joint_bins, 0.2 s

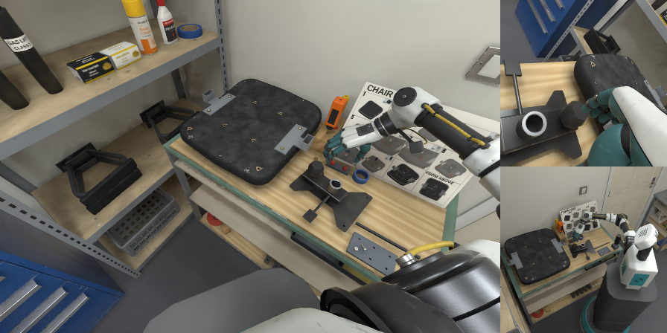R joints 1 76 91 113 -73 -75, 391 -471 159, 9 3 -100, 36 93 6, 81, tips 15 1 125, 21 96 126, 4 97 125, -12 96 122, -28 96 107. Torso joints 381. Base. Head -20 50. Camera 72 -33 677, 59 -22 -78, -34 -94 0

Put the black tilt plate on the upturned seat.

137 120 128 123 110 110 201 128 128 127 128 128 128 128 126 128 128 128 128 128 128 128 128 128 128 128 128 128
